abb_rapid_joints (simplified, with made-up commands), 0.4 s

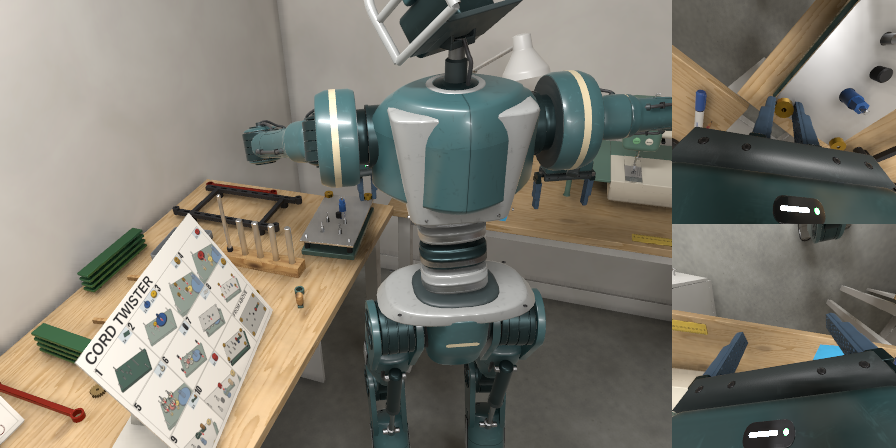R joints 65 88 -92 135 -110 72 -130, 274 -332 111, 0 0 -100, 0 100 0, 110. L joints 65 34 -85 94 69 -82 69, 455 139 66, 0 0 -100, -15 99 0, 25. Torso joints 447. Base. Camera -903 210 869, 84 2 -55, -3 -100 -7
T_ROB_R: MoveAbsJ [65.0,88.0,-91.8,135.0,-110.3,72.0,-129.7], v10, fine, tool0;
T_ROB_R: g_MoveTo 110.0;
T_ROB_L: MoveAbsJ [65.0,34.5,-84.9,94.5,68.7,-82.3,69.1], v10, fine, tool0;
T_ROB_L: g_MoveTo 24.7;
Set_torso [446.7];
Set_base [0.0,0.0,0.0];

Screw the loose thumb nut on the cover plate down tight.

T_ROB_R: MoveAbsJ [64.9,87.9,-91.9,134.9,-110.4,71.9,-129.6], v10, fine, tool0;
T_ROB_L: MoveAbsJ [68.5,34.4,-89.8,94.3,71.1,-79.7,22.5], v50, fine, tool0;
T_ROB_L: g_MoveTo 20.9;
Set_base [0.1,0.0,0.0];
